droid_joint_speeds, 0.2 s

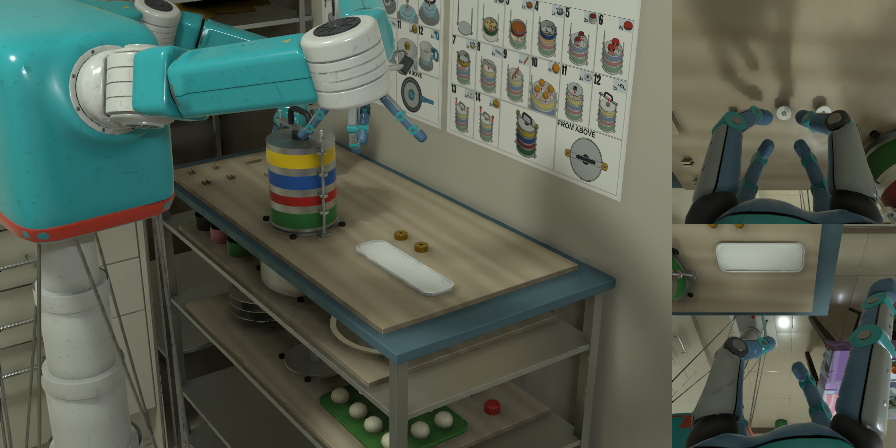R joints 75 86 -59 123 -76 93 15, 366 -334 290, 0 0 -100, -77 -64 0, 31, tips 0 -22 123, 96 0 109, 0 22 123, -90 0 114. L joints 80 27 -91 45 -81 71 -18, 598 197 70, 0 0 -100, 64 -77 0, 38, tips 0 26 123, 26 0 123, 0 -25 123, -26 0 123. Torso joints 509. Base. Camera -492 -1446 750, 54 74 -39, 80 -60 -2

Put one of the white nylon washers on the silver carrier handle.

[0.00, 0.00, 0.00, 0.00, 0.00, 0.00, 0.00, 0.76, 0.000, 0.000, 0.000, 0.000, 0.000, 0.000, 0.000, 0.000, 0.000, 0.000, 0.000, 0.000, -0.02, -0.02, 0.00, -0.06, 0.00, -0.01, -0.04, 0.70, 0.000, 0.000, 0.000, 0.000, 0.000, 0.000, 0.000, 0.000, 0.000, 0.000, 0.000, 0.000, 0.000, 0.000, 0.000, 0.00]
